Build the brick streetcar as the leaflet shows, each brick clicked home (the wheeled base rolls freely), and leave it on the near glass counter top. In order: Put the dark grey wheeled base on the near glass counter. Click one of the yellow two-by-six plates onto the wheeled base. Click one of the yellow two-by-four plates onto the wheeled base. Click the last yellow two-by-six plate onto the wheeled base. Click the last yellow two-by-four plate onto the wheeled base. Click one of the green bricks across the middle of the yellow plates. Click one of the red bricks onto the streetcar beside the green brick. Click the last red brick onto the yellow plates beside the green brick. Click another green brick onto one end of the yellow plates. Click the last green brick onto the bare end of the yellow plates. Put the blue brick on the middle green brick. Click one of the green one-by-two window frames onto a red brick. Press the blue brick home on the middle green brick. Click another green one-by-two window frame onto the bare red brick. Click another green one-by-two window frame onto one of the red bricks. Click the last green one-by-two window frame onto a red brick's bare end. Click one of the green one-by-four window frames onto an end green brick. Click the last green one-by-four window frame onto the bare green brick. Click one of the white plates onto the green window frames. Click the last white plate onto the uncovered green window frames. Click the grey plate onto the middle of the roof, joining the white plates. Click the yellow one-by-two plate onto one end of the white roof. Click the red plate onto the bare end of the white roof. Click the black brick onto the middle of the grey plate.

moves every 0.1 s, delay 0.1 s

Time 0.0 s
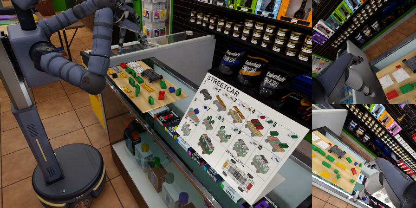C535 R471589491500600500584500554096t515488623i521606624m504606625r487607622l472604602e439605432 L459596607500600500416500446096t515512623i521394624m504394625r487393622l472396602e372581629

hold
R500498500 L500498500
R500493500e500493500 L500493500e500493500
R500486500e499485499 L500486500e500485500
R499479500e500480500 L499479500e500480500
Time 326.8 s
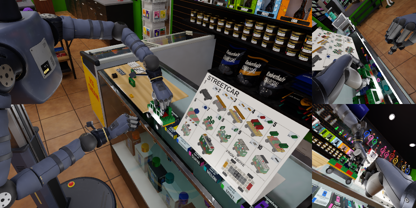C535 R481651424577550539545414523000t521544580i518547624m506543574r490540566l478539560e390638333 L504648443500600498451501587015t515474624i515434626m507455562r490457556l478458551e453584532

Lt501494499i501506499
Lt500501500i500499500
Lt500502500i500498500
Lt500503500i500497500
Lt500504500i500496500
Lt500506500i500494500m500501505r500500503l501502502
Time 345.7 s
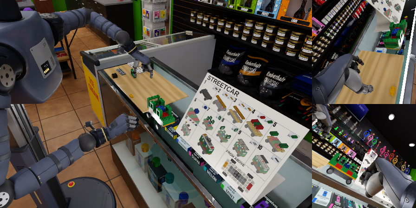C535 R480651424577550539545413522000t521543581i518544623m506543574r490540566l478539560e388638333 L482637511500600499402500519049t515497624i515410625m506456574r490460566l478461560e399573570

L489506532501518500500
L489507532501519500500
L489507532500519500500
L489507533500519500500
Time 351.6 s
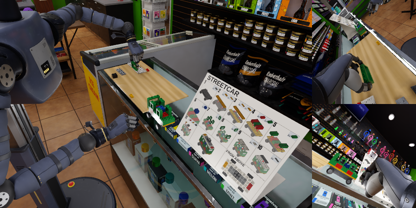C535 R480651424577550539545413522000t521543581i518544623m506543574r490540566l478539560e388638333 L468642553500600500447500585039t515490624i515417626m506455563r490457556l478458551e383569572

L519494451500483500500
L519493452499482500500
L519493452499482500500
Re500500499 L519493453499482500500e523504498
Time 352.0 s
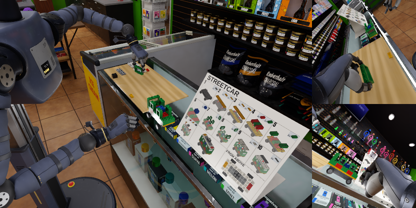C535 R480651424577550539545413522000t521543581i518544623m506543574r490540566l478539560e388638333 L476639533499600500428499569039t515490624i515417626m506455563r490457556l478458551e387570572

L518494455499481500500
L519493456499481500500
L517495457500481500500
L517494457500481500500
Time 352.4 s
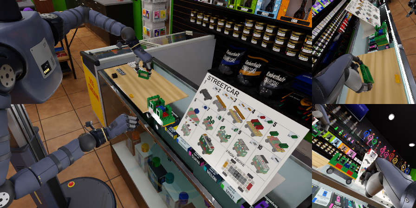C535 R480651424577550539545413522000t521543581i518544623m506543574r490540566l478539560e388638333 L484636513499600499412500548039t515490624i515417626m506455563r490457556l478458551e399572571

L517494457499481500500
L518494457499481500500
L518494457500481500500e550507476
L518494457500481500500e551505471
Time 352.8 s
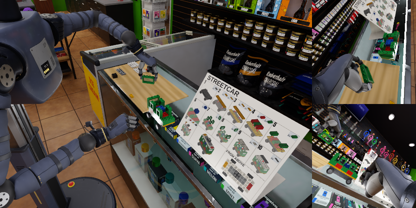C535 R480651424577550539545413522000t521543581i518544623m506543574r490540566l478539560e388638333 L491634495499600498402500522039t515490624i515417626m506455563r490457556l478458551e417576564

L518495456500481499500e551505465
L519495454500482499500
L519496453500482500500
L519497452499482500500
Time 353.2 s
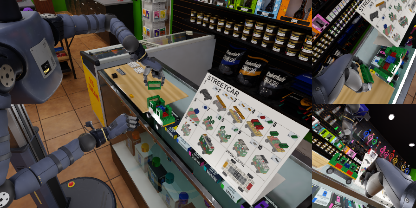C535 R480652424577550539545413522000t521543581i518544623m506543574r490540566l478539560e388638333 L499632476501600498400500495039t515490624i515417626m506455563r490457556l478458551e439579549

L519499451500483500500
L519500451500484500500e535503440
L519501451500485499500e529502439
L518506455500486499500e521505443
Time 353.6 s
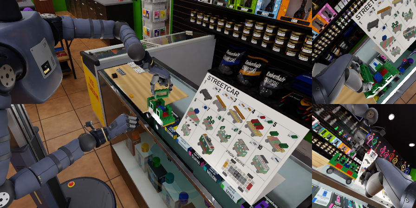C535 R480652424577550539545413522000t521543581i518544623m506543574r490540566l478539560e388638333 L507631455500600497405500469039t515490624i515417626m506455563r490457556l478458551e456582526

L515514461500488500500e514508449
L511521473500492500500
L506525486500496499500
L502524496
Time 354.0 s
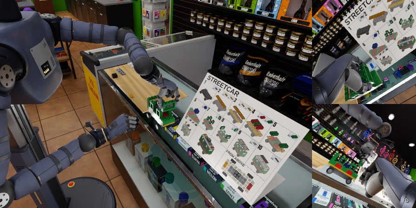C535 R480652424577550539545413522000t521543581i518544623m506543574r490540566l478539560e388638333 L514636438501600498412500453039t515490624i515417626m506455563r490457556l478458551e463585504

L500521500
L500513501
L499506500
hold
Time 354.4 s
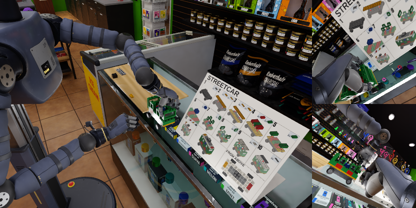C535 R480651424577550539545413522000t521543581i518544623m506543574r490540566l478539560e388638333 L514645437502600497412500452039t515490624i515417626m506455563r490457556l478458551e462589502

hold
Lt499487499
hold
hold
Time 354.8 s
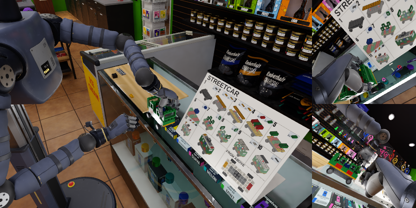C535 R480652424577550539545413522000t521543581i518544623m506543574r490540566l478539560e388638333 L514645437502600497412500452039t515490624i515417626m506455563r490457556l478458551e462590502

L499500501
L498501501499500500500
L498502501t501487500
L499502501
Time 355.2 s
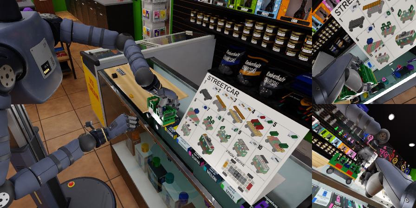C535 R480652424577550539545413522000t521543581i518544623m506543574r490540566l478539560e388638333 L514645437502600497412500452039t514490624i515417626m506455563r490457556l478458551e462590503

L500503501
L500503500
L500503500
L500502500
